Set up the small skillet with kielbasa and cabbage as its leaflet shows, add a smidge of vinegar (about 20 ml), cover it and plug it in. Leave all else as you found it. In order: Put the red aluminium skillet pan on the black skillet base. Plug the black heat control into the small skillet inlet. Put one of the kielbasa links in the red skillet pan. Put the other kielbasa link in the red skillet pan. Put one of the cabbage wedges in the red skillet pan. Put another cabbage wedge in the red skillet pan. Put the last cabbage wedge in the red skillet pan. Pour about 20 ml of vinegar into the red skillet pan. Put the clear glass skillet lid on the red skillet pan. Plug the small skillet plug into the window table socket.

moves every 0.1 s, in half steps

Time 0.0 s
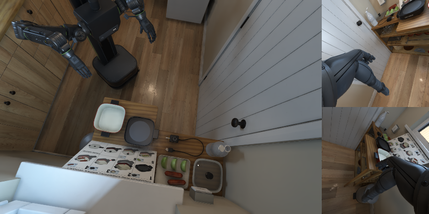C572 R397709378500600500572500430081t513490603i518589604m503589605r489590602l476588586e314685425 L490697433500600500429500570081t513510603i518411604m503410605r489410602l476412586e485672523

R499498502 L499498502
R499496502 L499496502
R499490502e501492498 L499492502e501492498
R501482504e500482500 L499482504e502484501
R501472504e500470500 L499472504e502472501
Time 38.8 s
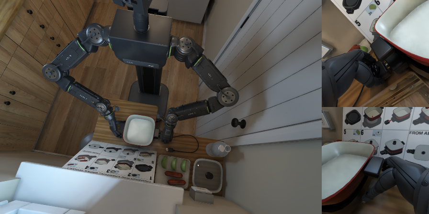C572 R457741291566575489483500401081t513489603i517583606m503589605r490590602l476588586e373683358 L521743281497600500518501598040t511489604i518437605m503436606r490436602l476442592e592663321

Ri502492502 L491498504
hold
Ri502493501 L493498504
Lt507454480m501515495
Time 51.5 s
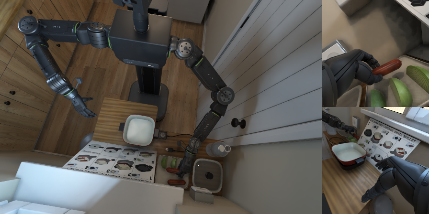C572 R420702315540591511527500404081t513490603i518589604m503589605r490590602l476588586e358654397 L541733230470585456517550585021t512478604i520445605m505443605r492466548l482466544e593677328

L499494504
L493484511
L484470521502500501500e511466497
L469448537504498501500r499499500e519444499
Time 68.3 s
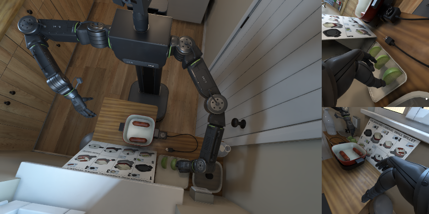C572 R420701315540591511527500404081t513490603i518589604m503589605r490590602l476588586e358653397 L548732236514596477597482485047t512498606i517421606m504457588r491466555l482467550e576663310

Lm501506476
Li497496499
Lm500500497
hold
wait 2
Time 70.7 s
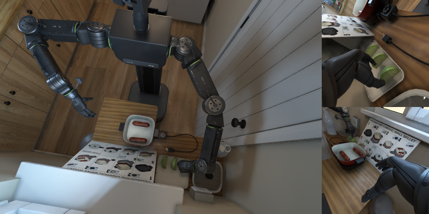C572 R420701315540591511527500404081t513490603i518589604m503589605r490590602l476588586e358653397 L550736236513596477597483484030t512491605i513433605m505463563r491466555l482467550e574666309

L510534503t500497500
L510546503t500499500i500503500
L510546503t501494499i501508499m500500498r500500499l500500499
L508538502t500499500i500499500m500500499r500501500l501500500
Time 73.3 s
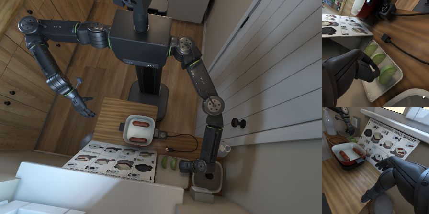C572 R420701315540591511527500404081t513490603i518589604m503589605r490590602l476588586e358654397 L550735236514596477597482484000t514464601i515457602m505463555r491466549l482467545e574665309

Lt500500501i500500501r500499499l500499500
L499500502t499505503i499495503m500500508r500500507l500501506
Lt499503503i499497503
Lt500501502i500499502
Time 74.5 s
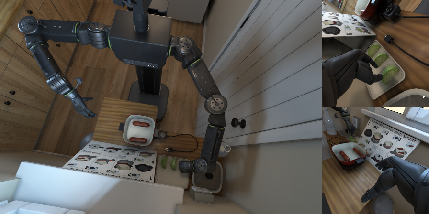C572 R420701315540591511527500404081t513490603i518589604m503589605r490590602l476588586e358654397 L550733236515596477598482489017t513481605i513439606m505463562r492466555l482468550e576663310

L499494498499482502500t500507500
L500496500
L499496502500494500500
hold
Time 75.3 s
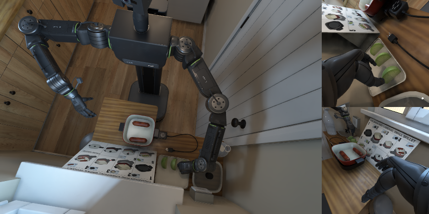C572 R420701315540591511527500404081t513490603i518589604m503589605r490590602l476588586e358654397 L550733235516596479598483497027t513488605i512434605m505463563r492466556l482468550e577663311

L508550508
L511560507
L511554505
L509540505
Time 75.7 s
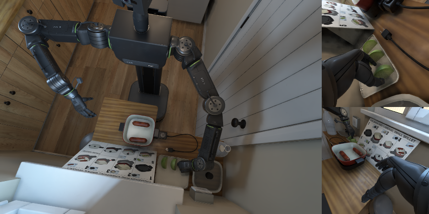C572 R420701315540591511527500404081t513490603i518589604m503589605r490590602l476588586e358654397 L551742236516596479598483498027t513488605i512434605m505463563r492466556l482468550e575668311

L505522503498500499500
hold
hold
hold
Lt500496500i500503500
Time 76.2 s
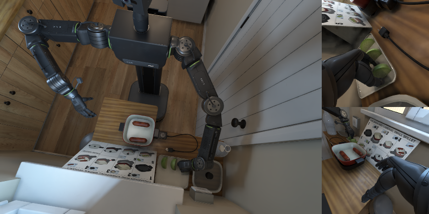C572 R420701315540591511527500404081t513490603i518589604m503589605r490590602l476588586e358654397 L552744236517596478598482498027t513488605i512434605m505463563r492466556l482468550e574670311

Lt500494500i500505500
Lt500494500i500505500
Lt500494500i500505500
Lt500495500i500505500
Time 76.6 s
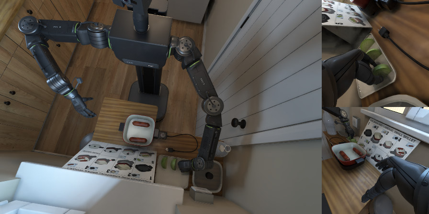C572 R420701315540591511527500404081t513490603i518589604m503589605r490590602l476588586e358654397 L552744236517596478598482498017t513481605i512439605m505463563r492466556l482468550e574670311

Lt500495500i500505500
Lt500495500i500506500
Lt500498499i500502499
Lt500492498i501508498m500500499r500500499l501499499
Lt501485496i502514496m500500497r500500497l501500498
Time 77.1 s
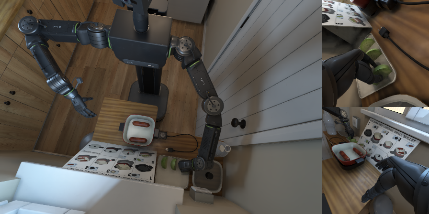C572 R420701315540591511527500404081t513490603i518589604m503589605r490590602l476588586e358654397 L552744236517596478598482498013t513478605i512442605m506463563r492466556l482467550e574670311

Lt502482494i503518495
L499494502m500500497l500500498
L499486502t502482494i503517495m500500497r500500498l501500498
L495466503t501483495r500500498
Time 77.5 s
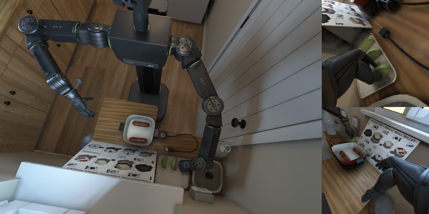C572 R420701315540591511527500404081t513490603i518589604m503589605r490590602l476588586e358654397 L552744236517596478598482498010t513476604i513444605m506463559r492466553l483467548e575669311

L493446504m500500497r500500498l500500498e518462501
L488436505t501488497i501511497r500500498l500500498
L489440503t500497500i499499501m500500497r500500498
L493458504t500502502i499497502m500500499r500499498l500499499
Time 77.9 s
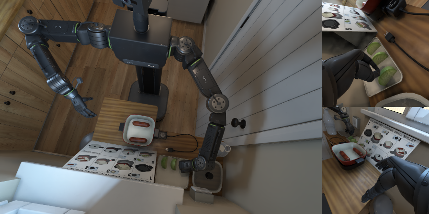C572 R420701315540591511527500404081t513490603i518589604m503589605r490590602l476588586e358654397 L550735236517596478598482498000t514464601i515456602m506463556r492466550l483467545e578663311

L497478503t500500501i499500500r500499499
L501506502t499503502i499498502m500501507r500500506l500500505
L502510501t499501502
Lt499500502i500499502
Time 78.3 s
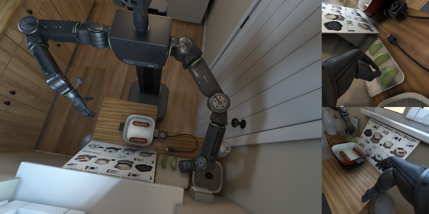C572 R420701315540591511527500404081t513490603i518589604m503589605r490590602l476588586e358654397 L550734236517596478598482498000t513467604i514453605m506464560r492466554l482467549e579663311

Lt499497501i500503501
Lt500496500i501505500
L501498502498500499500t500505500i499497500
L501498502494498500500t500512499i499490499
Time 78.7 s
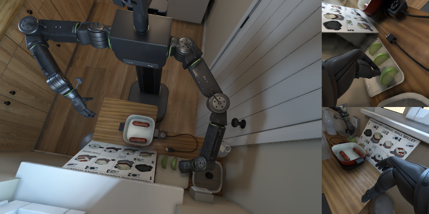C572 R420701315540591511527500404081t513490603i518589604m503589605r490590602l476588586e358654397 L550734236517596478598482498000t512466605i514455606m506464562r492466556l482467550e578663311

L501496502488496499500t500517499i499484499
L502494501480494499500t500519500i499481499
L502492501469492498500t500513500
L502494501463490498500i500493500
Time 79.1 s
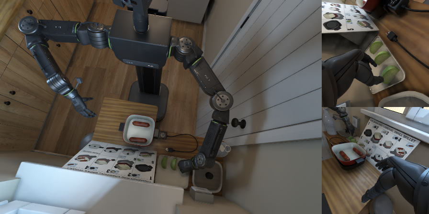C572 R420701315540591511527500404081t513490603i518589604m503589605r490590602l476588586e358654397 L550733236519593470598481503023t512485605i512435606m506464562r492466556l482467550e583662314

L502494501463490500500
L502496501469492500500
L502496501479494501500
L499498502487496501500
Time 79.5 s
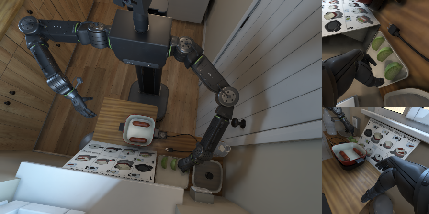C572 R420701315540591511527500404081t513490603i518589604m503589605r490590602l476588586e358654397 L551733235521586454598482511027t512488604i513434606m506464562r492466556l482467550e589660319

hold
hold
hold
hold
hold
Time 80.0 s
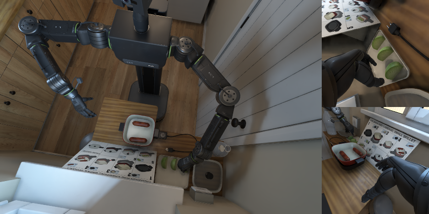C572 R420701315540591511527500404081t513490603i518589604m503589605r490590602l476588586e358654397 L551733235521585452598483513027t512488604i513434606m506464562r492466556l482467550e590660319

L502512501
L502528499500502500500e486514490
L504550499
L508562500
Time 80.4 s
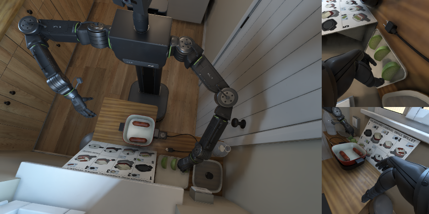C572 R420701315540591511527500404081t513490603i518589604m503589605r490590602l476588586e358654397 L551738234521585452598483512027t512488604i513434606m506464562r492466556l482467550e589662318

L508556500
L508542502
L505522503
L503510503
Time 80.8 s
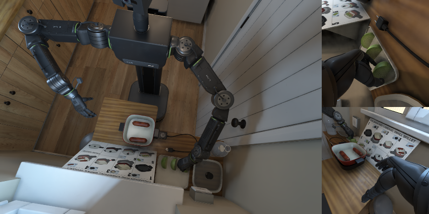C572 R420701315540591511527500404081t513490603i518589604m503589605r490590602l476588586e358654397 L552745234521585452598483512027t512488604i513434606m506464562r492466556l482467550e587667318

hold
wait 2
Lt500496500i500503500
Lt500494500i500505500
Li500505500
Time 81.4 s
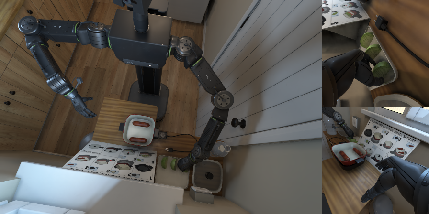C572 R420701315540591511527500404081t513490603i518589604m503589605r490590602l476588586e358654397 L552745234521585452598483512023t512485604i513436606m506464562r492466556l482467550e586668318

Lt500496500i500506500
Lt500496500i500506500
Lt500496500i500506500
Lt500496500
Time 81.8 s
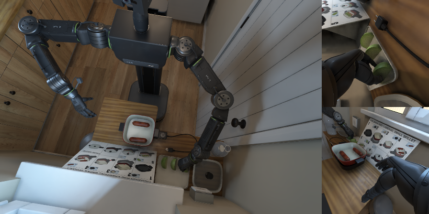C572 R420701315540591511527500404081t513490603i518589604m503589605r490590602l476588586e358654397 L552745234521585452598483512016t512481605i513442606m506464562r492466556l482467550e587667318

Li501505498
Lt501491498i502511497m500500498r500500498l500500498
Lt501485496i502516495m500500497
L499498502t502483495r500500497
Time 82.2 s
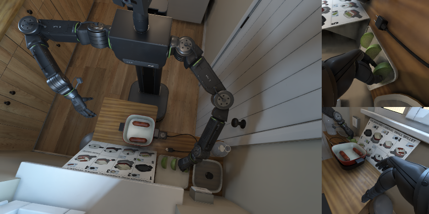C572 R420701315540591511527500404081t513490603i518589604m503589605r490590602l476588586e358654397 L552745234521585452598483512013t512480605i513444605m506464560r492466554l482467549e587667318

L499494502t502483495i502516495m500500497l501500498
L497486503t502483495m500500497r500500498
L495466503i503517495r500500498l501500498
L491444502t501483495m500500497r500500498l500500498
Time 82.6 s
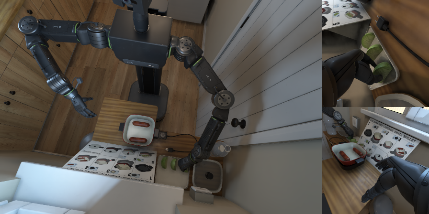C572 R420702315540591511527500404081t513490603i518589604m503589605r490590602l476588586e358654397 L552743234521585452598483512011t513478604i513445605m506464557r492466552l483467547e587666318

L489434501r500500498l500500498
L487436501m500500497r500500498l500500498e507460498
L491456502m500499498r500500498
hold
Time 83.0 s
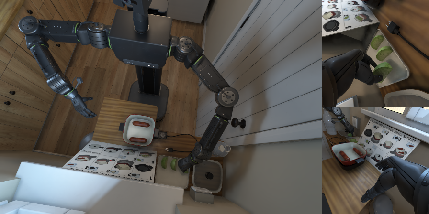C572 R420702315540591511527500404081t513490603i518589604m503589605r490590602l476588586e358654397 L550733234521585452598483512012t512478604i513445605m506463554r492466549l483467544e589660318

hold
hold
Lt502483495r500499499l500499499
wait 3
L499498502r499499499l500499500
hold
hold
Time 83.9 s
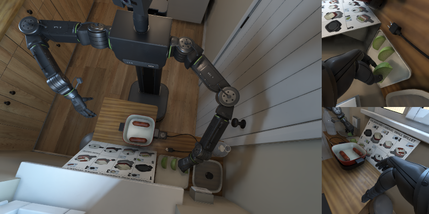C572 R420701315540591511527500404081t513490603i518589604m503589605r490590602l476588586e358654397 L550733234521585452598483512012t513478604i513445605m506463553r491465547l482465543e589659318

L486492513
L472486526500502500500
L451474545500504500500
L431464562499506502500
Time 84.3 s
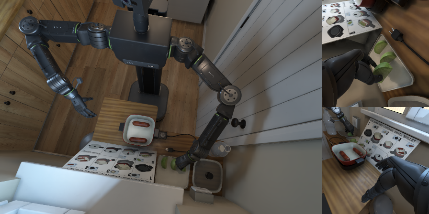C572 R420701315540591511527500404081t513490603i518589604m503589605r490590602l476588586e358654397 L545730238520585452598483511012t513478604i513445605m506463553r491465547l482465543e590657319

L415456579501508502500
L406454589501508502500
L400456593501508502500e501454502
L399458597501508502500
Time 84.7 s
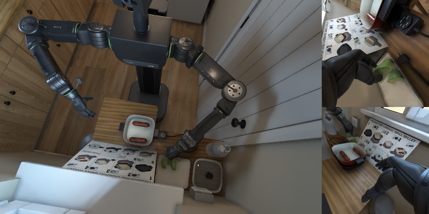C572 R420701315540591511527500404081t513490603i518589604m503589605r490590602l476588586e358654397 L530723252518585451598484507012t513478604i513445605m506463553r491465547l482465543e592650321

L397458597503512503500
L399460597503514505500
L397462597503516505500
L399470597503518505500
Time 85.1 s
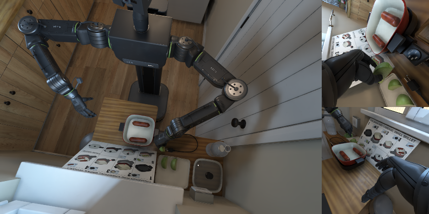C572 R420702315540591511527500404081t513490603i518589604m503589605r490590602l476588586e358653397 L515717265513586451599485500012t513478604i513445605m506463553r491465547l482465543e591646320

L397486599503518505500e468500473
L400502595503518505500
L409524583503516505500
L426542569503514505500
